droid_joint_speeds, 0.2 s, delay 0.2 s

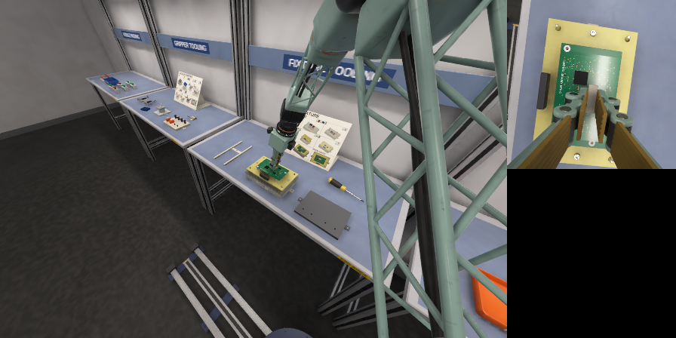R joints -30 40 102 13 28 -55, 735 447 971, 9 17 -98, 96 -27 4, 13. Torso joints 155. Camera 55 246 1590, 66 32 -68, 43 -90 0

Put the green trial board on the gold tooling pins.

[-0.01, 0.02, 0.02, 0.02, -0.04, -0.01, 0.96, 0.000]
